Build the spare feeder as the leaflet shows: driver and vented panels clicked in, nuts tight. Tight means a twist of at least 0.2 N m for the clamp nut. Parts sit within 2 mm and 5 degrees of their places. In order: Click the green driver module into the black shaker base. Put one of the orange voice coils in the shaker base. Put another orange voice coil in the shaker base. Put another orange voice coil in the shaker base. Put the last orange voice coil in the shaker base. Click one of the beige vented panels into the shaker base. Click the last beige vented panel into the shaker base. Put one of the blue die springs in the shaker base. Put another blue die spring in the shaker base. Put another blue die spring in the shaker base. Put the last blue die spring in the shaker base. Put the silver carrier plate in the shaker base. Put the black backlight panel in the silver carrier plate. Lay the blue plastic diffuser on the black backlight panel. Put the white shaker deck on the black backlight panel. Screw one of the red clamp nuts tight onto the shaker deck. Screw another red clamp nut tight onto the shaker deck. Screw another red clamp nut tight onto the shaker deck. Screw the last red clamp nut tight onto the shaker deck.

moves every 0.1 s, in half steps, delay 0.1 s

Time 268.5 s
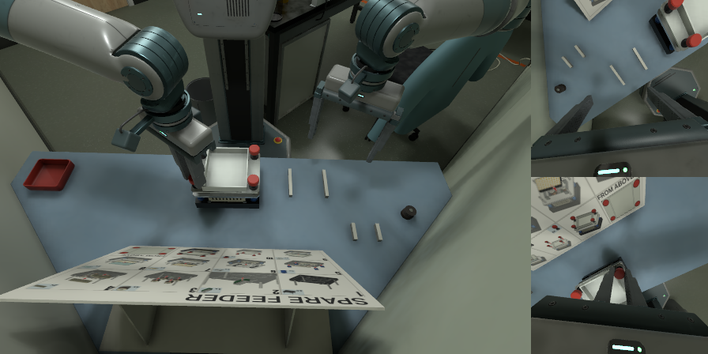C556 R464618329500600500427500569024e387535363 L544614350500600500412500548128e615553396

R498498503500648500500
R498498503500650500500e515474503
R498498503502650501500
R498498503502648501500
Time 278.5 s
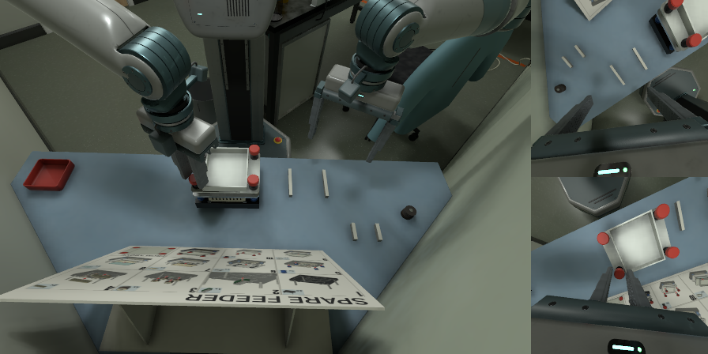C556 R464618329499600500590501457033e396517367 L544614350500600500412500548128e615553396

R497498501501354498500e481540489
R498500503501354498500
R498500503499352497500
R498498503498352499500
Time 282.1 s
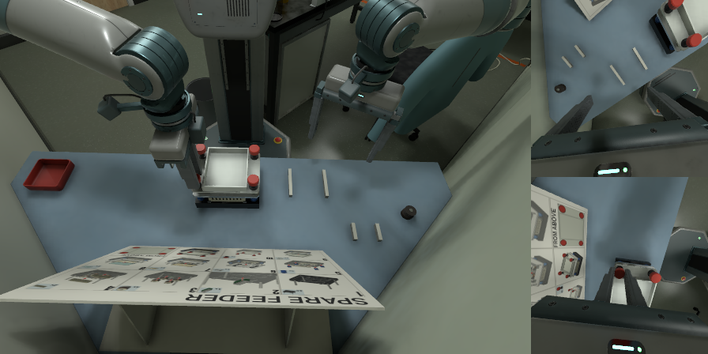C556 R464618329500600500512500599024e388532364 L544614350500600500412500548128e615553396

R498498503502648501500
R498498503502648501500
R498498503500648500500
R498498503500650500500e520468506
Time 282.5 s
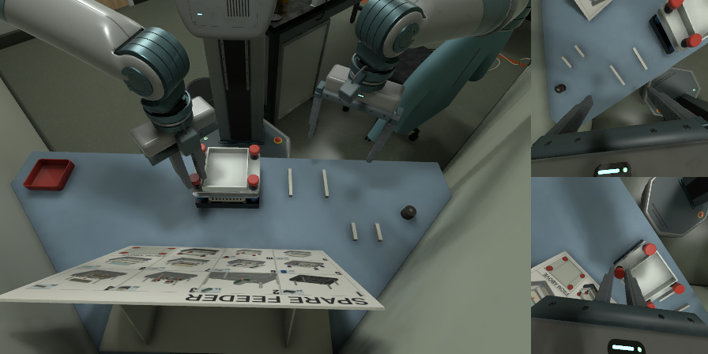C556 R464618329500600500581500558024e390527364 L544614350500600500412500548128e615554396

R498498503500648500500
R498498503500648500500
R498498503500648500500
R498498503500648500500e528464509
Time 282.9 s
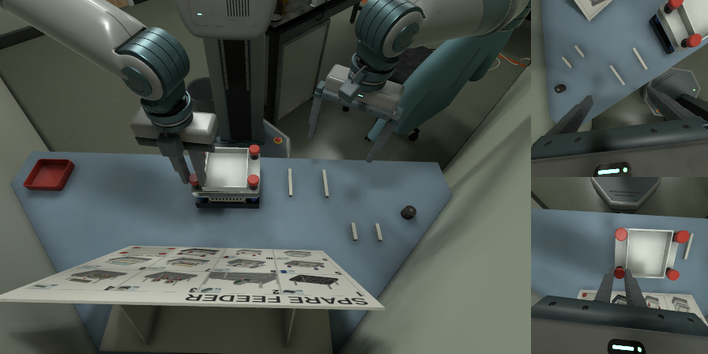C556 R464618329500600500598500478024e393521366 L544614350500600500412500548128e615553396

R498498503500648500500
R498498503500648500500
R498498503500648500500
R498498503500648500500
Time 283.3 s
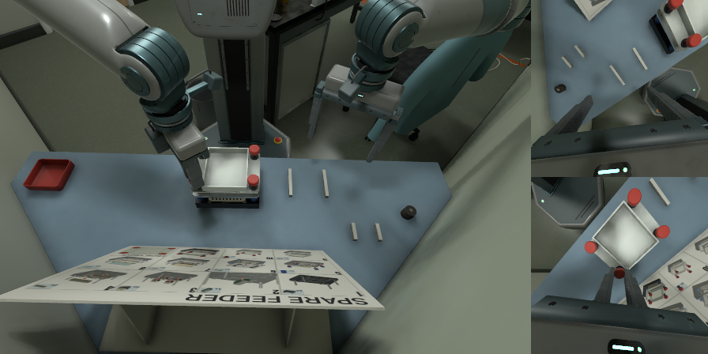C556 R464618329500600500550500413024e397515368 L544614350500600500412500548128e615553396

R498496503500642500500e543462514
R498496503500602500500
R499496502500558500500
hold
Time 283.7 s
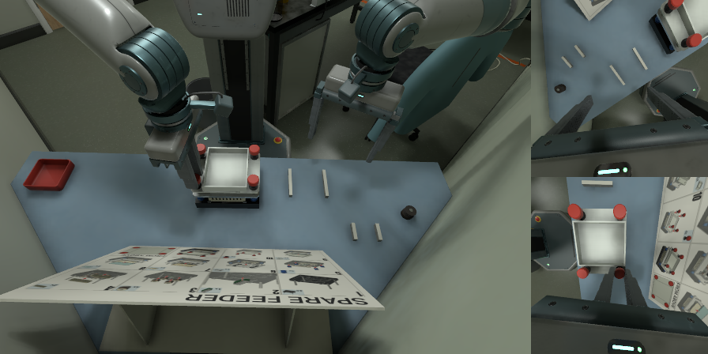C556 R464618329500600500481500402024e402508370 L544614350500600500412500548128e615554396

hold
hold
hold
R499496502500492500510
R499496502500478500509
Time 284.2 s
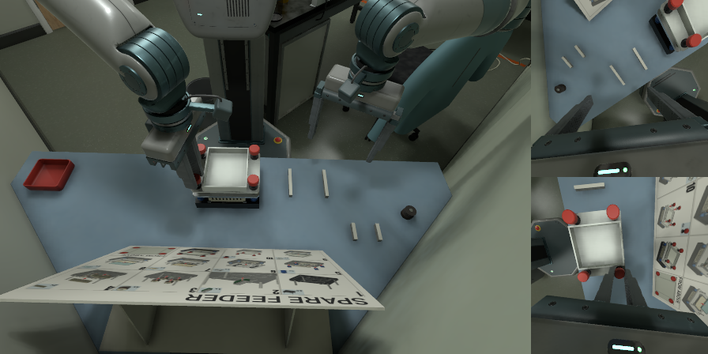C556 R464618329500600500475500403024e403507371 L544614350500600500412500548128e615554396

R498496503500440500500
R498500503500402500500
R496500502500374500500
R497500501500362500500
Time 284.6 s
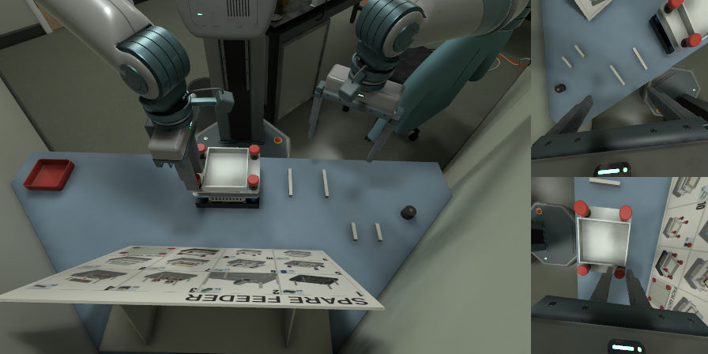C556 R464618329500600500502500400033e401509370 L544614350500600500412500548128e615554396

R497498501500358500500
R498498503500356500500
R498500503500354500500e478542486
R498500503500354500500
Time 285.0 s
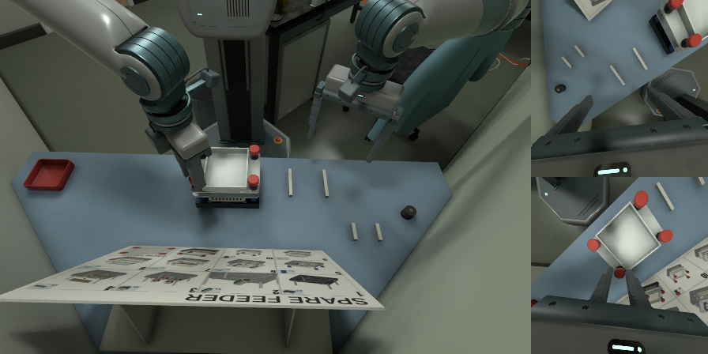C556 R464618329500600500572500431033e396517367 L544614350500600500412500548128e615554396

R499498502498354499500
R499498502498356499500
R497498501500356500500
R497498501500356500500e487536491
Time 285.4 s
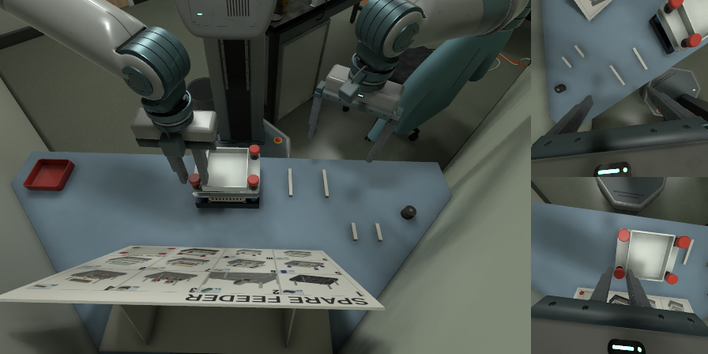C556 R464618329500600500600500506033e392523365 L544614350500600500412500548128e615553396

R499498502500354500500
R498498503500354500500
R498498503500354500500
R496500502500356500500e492528494
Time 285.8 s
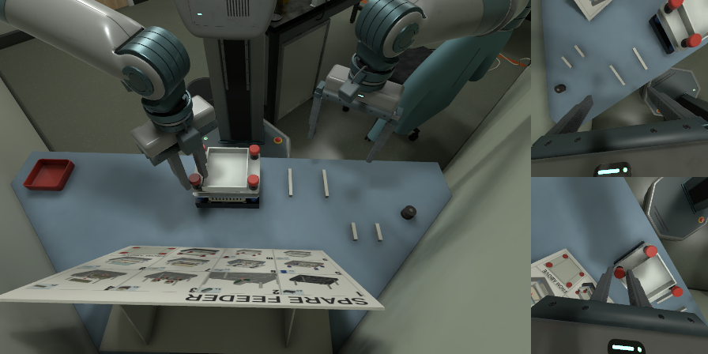C556 R464618329500600500564500577033e390528364 L544614350500600500412500548128e615553396

R499500502501356498500
R499498502500356500500
R499498502500354500500
R499498502500354500500
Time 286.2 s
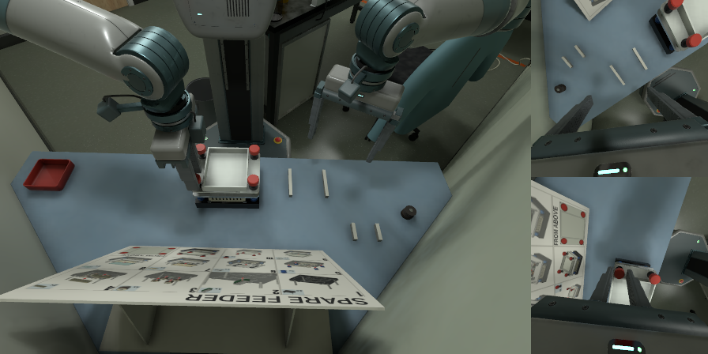C556 R464618329500600500488500599033e388532363 L544614350500600500412500548128e615554396

R498498503500354500500e496526495
R499498502500356500500
R498498503500356500500
R499498502500362500468
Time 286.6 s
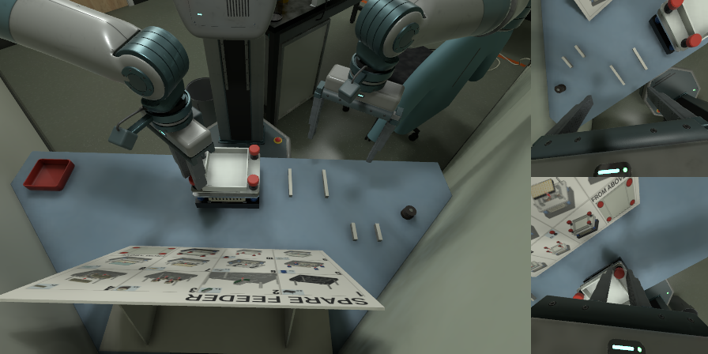C556 R464618329500600500419500559033e387537363 L544614350500600500412500548128e615554396

R496500502500402500500
R497498501500454500500e504506498
R497498501500526500500
R497498501500586500500
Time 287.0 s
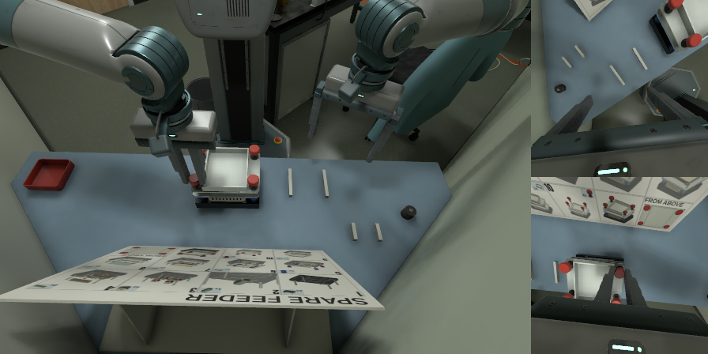C556 R464618329500600500400500503023e386539362 L544614350500600500412500548128e615554396

R497498501500624500500e506482502
R497498501500640500500
R497498501500644500500
R496498502500646500500
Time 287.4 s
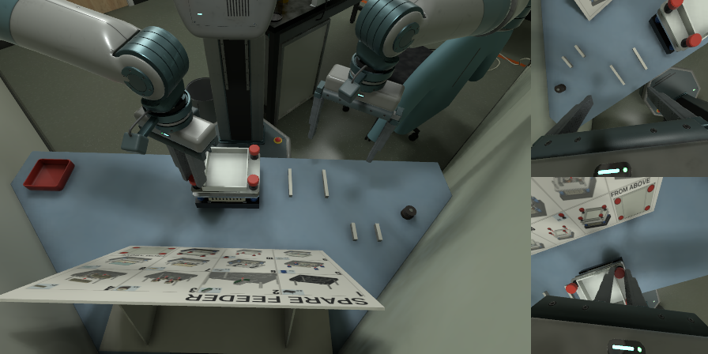C556 R464618329500600500417500555023e387537363 L544614350500600500412500548128e615553396

R496498502500648500500e512474503
R496498502500648500500
R496498502500648500500
R496498502500648500500
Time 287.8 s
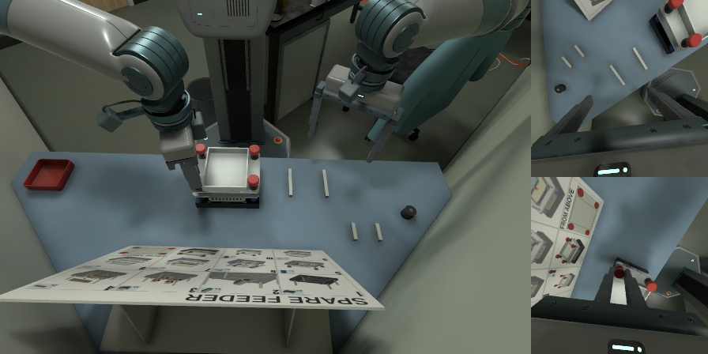C556 R464618329500600500483500599023e388533363 L544614350500600500412500548128e615553396

R496498502500648500500
R498498503502648501500e517474504
R498498503502648501500
R498498503502648501500
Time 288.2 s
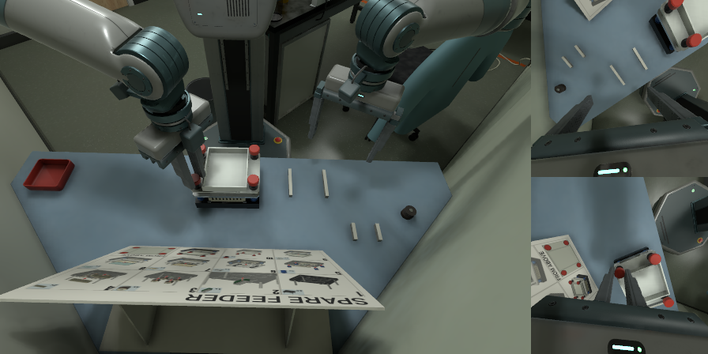C556 R464618329500600500561500579023e389529364 L544614350500600500412500548128e615553396

R498498503500648500500
R498498503500648500500e522466507
R498498503500646500500
R498498503500646500500
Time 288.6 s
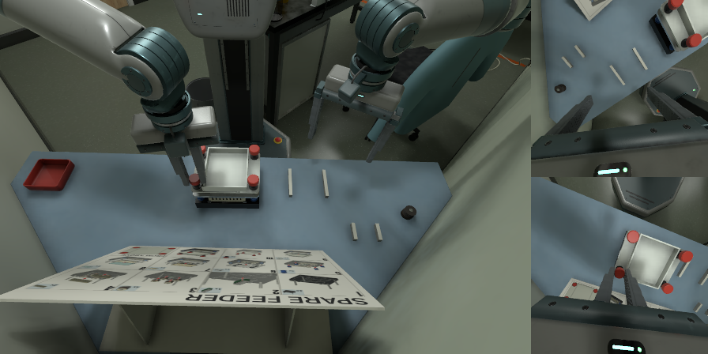C556 R464618329500600500600500508023e392523365 L544614350500600500412500548128e615553396

R498498503500646500500
R498498503500648500500
R498498503500648500500e534462511
R498498503500648500500
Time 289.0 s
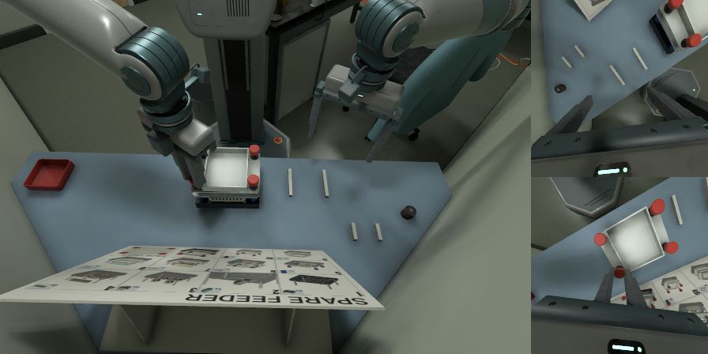C556 R464618329500600500581500441023e395517367 L544614350500600500412500548128e615553396

R496498502500650500500
R496498502502642501500
R496498502502604501500
R498498503500558500500
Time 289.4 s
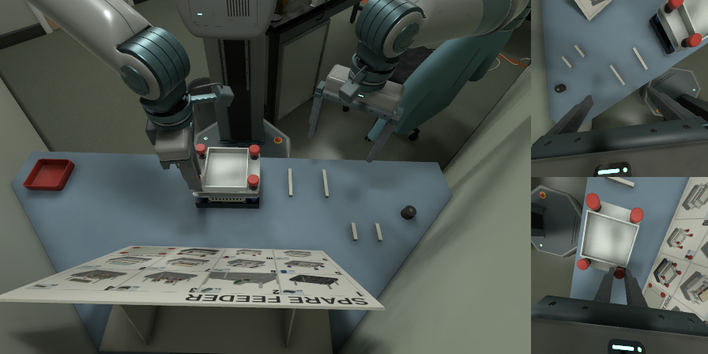C556 R464618329500600500502500400024e400510370 L544614350500600500412500548128e615553396

R498498503500526500500
hold
hold
hold
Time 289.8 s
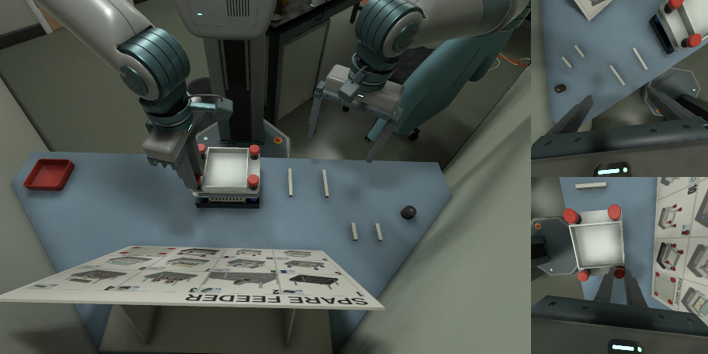C556 R464618329500600500477500403024e402508370 L544614350500600500412500548128e615553396

R498496503500502500510
R498496503500502500509
hold
hold
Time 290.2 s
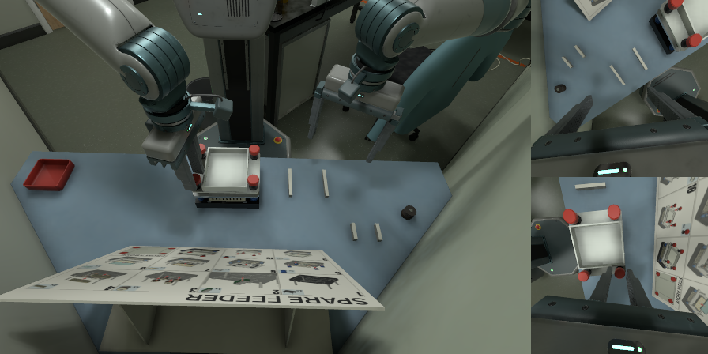C556 R464618329500600500476500403033e402508370 L544614350500600500412500548128e615553396

R499492502
R499480502
R493456507500498500500
R483432518500494500500
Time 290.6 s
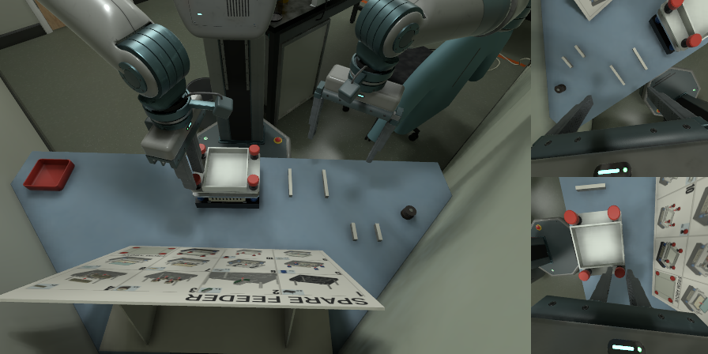C556 R464617329500600500476500403033e402507371 L544614350500600500412500548128e615553396

R467416538500488500500
R448412559500480500500
R431416579500474500540
R421424589501470498540
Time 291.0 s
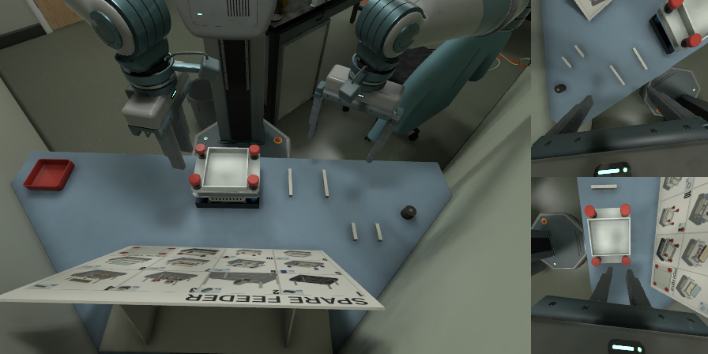C556 R459604335500600500483500401033e396500376 L544614350500600500412499548128e615553396

R414434596501468498540
R412442600502468501540
R412456600502470501540
R418472594502476501521
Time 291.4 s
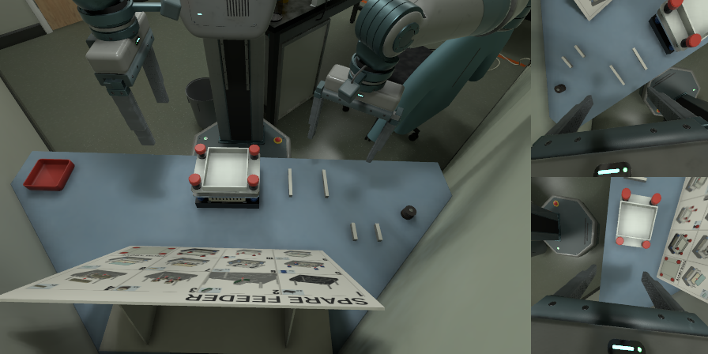C556 R445593350500600499501499400117e379492387 L544614350500600500412499548128e615554396

R433492578502482501500
R455512554
R476522529
R488520514
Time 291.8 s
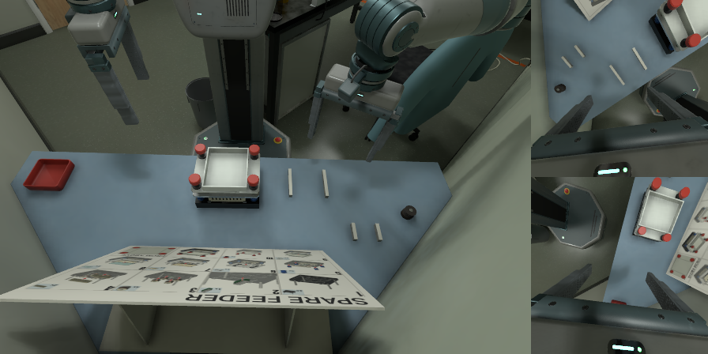C556 R435592361500600499510499401128e366490396 L544614350500600500412500548128e615554396

R496512507
hold
hold
hold
hold
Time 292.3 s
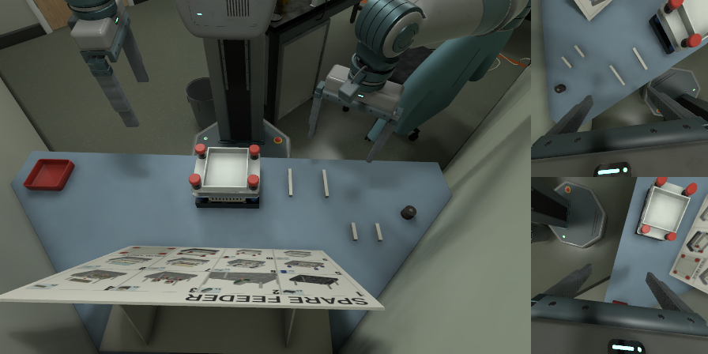C556 R434594362500600500511500401128e365491396 L544614350500600500412500548128e615554396

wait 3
R499500502
hold
hold
L488496497500498500460
L472492491500490500460
L450486481500470500460
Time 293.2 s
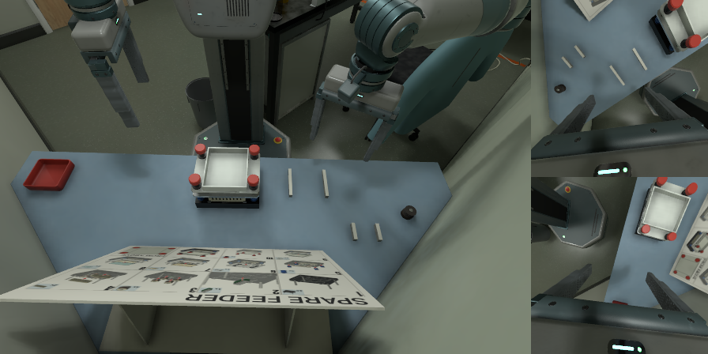C556 R434594362500600500511500401128e365491396 L543614350500600500412499547102e615554396

R499498502 L430480472498446499460
L415478465498416499460e432476433
L407476462500392500488
L405476463500378500500
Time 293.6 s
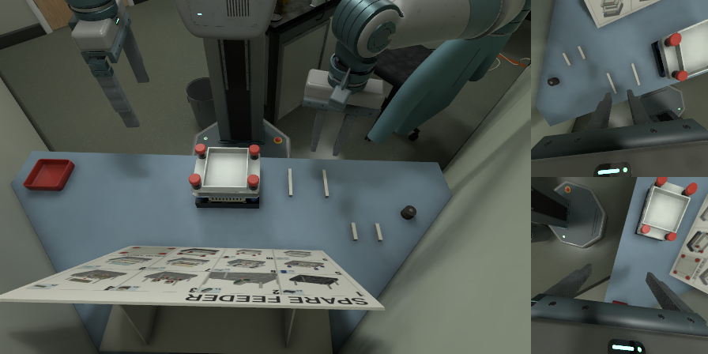C556 R434594362500600500511500401128e365491396 L532612345500600500401500516036e608552387

L405474463499372502500
L405476463499370502500
L406476461499368502500e411472443
L403480462500368500500
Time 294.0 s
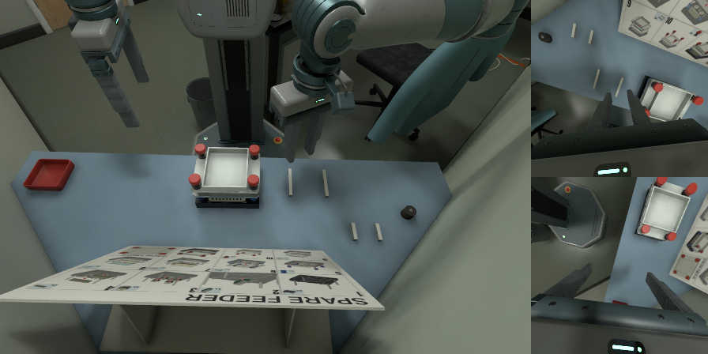C556 R434594362500600500511500401128e365491396 L517608338500600500415500447036e595548377

L403486462498372499500
L406496461498386499500
L413508464497406501500
L436522474499438502500
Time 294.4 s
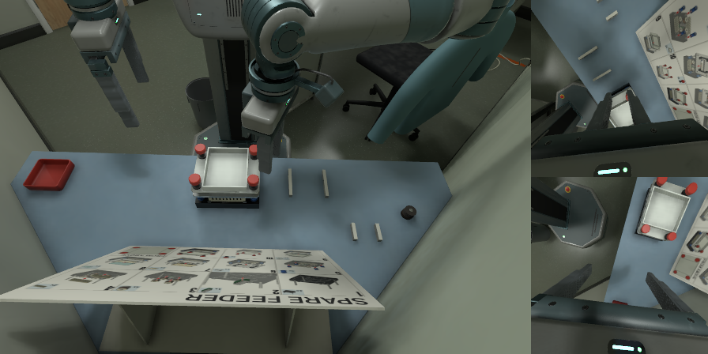C556 R434594362500600500511500401128e365491396 L502606332501600501468501405036e580543368

L461528486499466502500
L482524495
L493514500497494501500
hold
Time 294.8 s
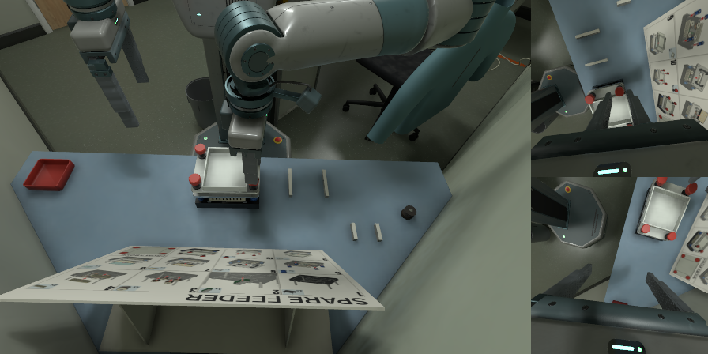C556 R434594362500600500511500401128e365491396 L495610329500600500489501401036e572545364

hold
hold
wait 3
L503498502
hold
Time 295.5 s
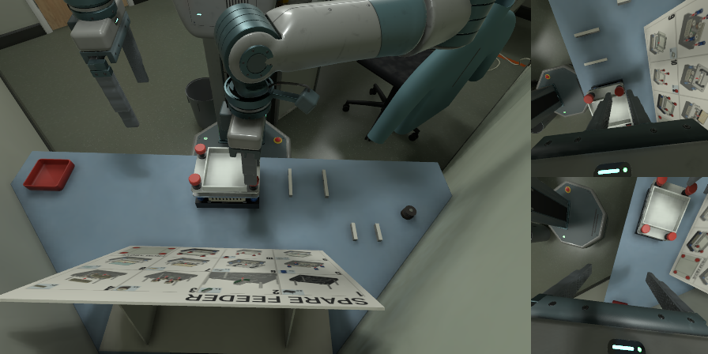C556 R434594362500600500511500401128e365491396 L495611329500600500489500401036e572545364

hold
L502500501
hold
hold
hold
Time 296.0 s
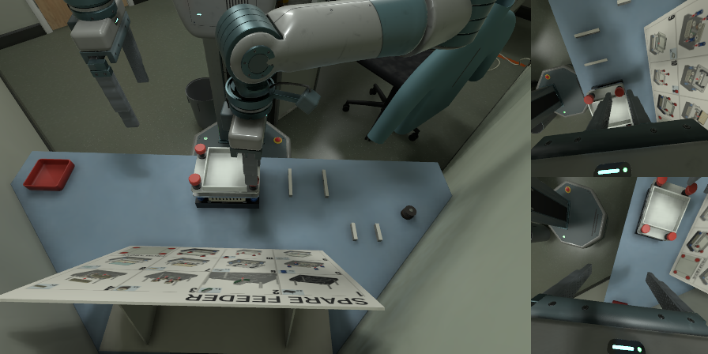C556 R434594362500600500511500401128e365491396 L495611329500600500489500401036e572546364

L501510503
L501522503
L501532503
L501534503
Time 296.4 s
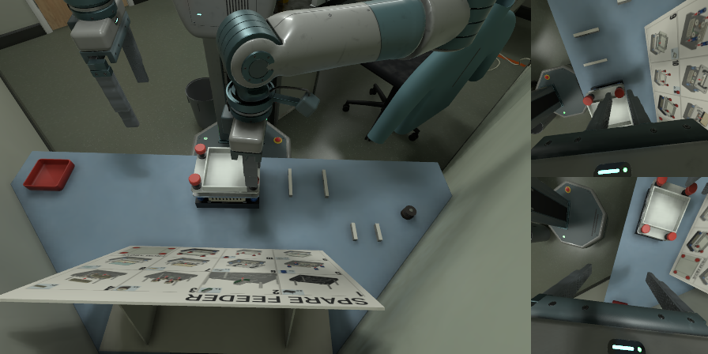C556 R434594362500600500511500401128e365491396 L495613329500600500489500401036e572546364

L501526503
L501516503
hold
hold
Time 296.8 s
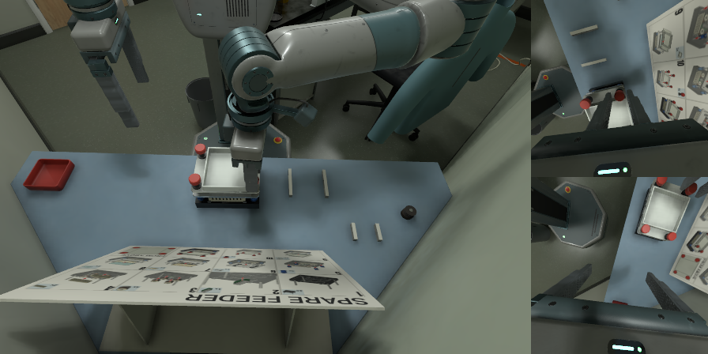C556 R434594362500600500511500401128e365491396 L495618329500600500489500401036e573549364

hold
L499500502500500500464
hold
hold
hold
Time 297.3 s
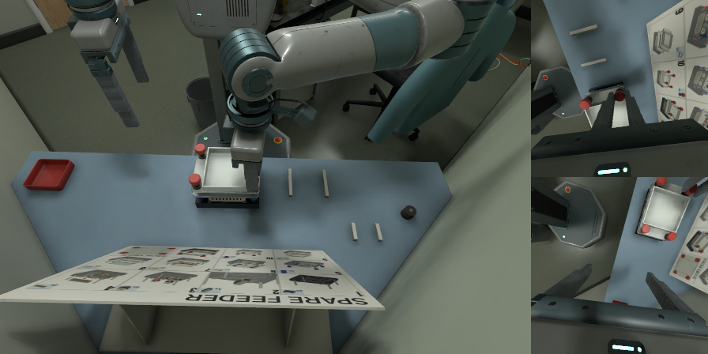C556 R434594362500600500511500401128e365491396 L495618329500600500489500401024e573549364

L501498503500526500500
L501498503500570500500e500500500
L501498503500610500500
L501498503500636500500
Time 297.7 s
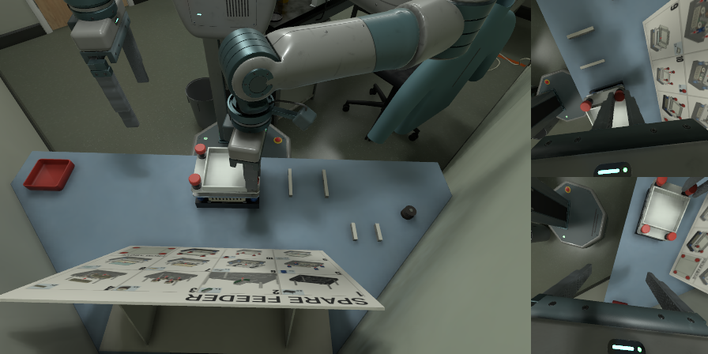C556 R434594362500600500511500401128e365491396 L495618329500600500477500403024e573550364

L499498502500646500500
L501498503500648500500
L502498501500650500500
L500498500500650500500e498506499
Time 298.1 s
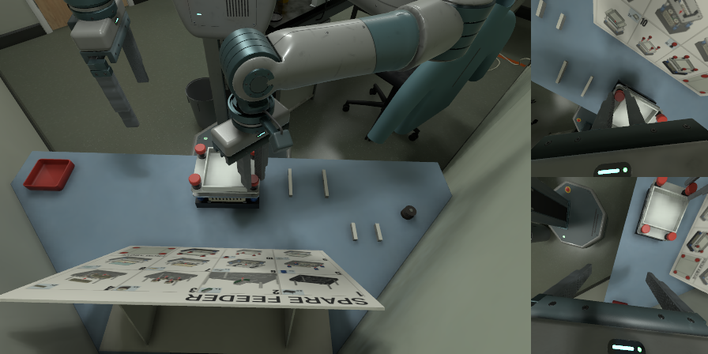C556 R434594362500600500511500401128e365491396 L495618329500600500416500446024e573551364

L499498502500626500500
L501498503500582500500
hold
hold
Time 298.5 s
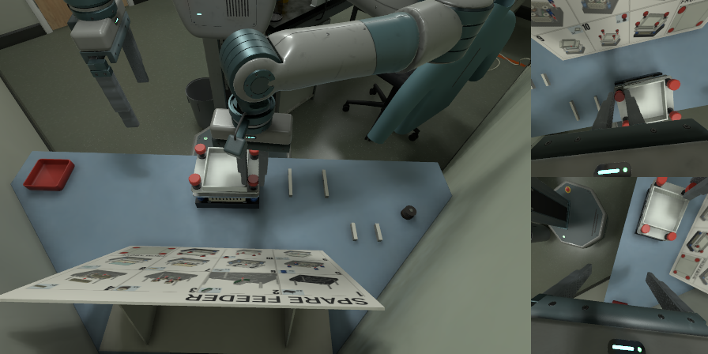C556 R434594362500600500511500401128e365491396 L495618329500600500401500513024e573551364

hold
hold
L501498503500510500500
L501498503500516500500
